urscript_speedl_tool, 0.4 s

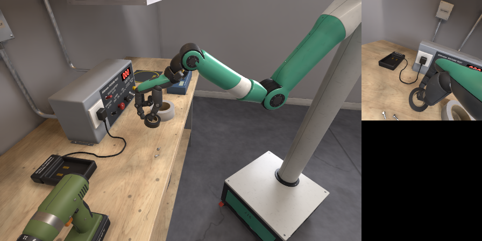R -133 410 574, -17 96 -23, -96 -11 26, 1, tips 22 43 153, 24 72 155, 9 56 79. Camera 1428, -1 60 80, 100 1 0

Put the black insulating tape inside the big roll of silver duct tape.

speedl(in_tool([-0.225, 0.024, -0.053, -0.26, -0.05, -0.13]), a=5)
rq_move(255)
set_thumb([0.000, 0.000, 0.000])
set_index([0.000, 0.000, 0.000])
set_middle([0.000, 0.000, 0.000])
